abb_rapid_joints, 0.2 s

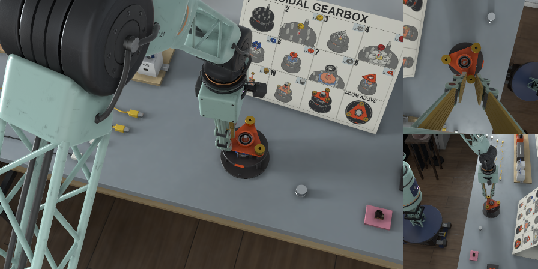R joints 11 39 106 0 35 -103, 770 -143 124, 0 0 -100, -100 -3 0, 24. Torso joints 165. Camera 158 -328 1204, 48 19 -86, 29 -96 -6
MoveAbsJ [10.9,39.0,105.5,0.0,35.4,-102.6], vmax, fine, tool0;
g_MoveTo 24.1;
Set_torso [164.8];

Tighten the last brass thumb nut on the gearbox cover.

MoveAbsJ [10.9,39.0,105.5,0.0,35.4,-82.0], vmax, fine, tool0;
g_MoveTo 12.2;
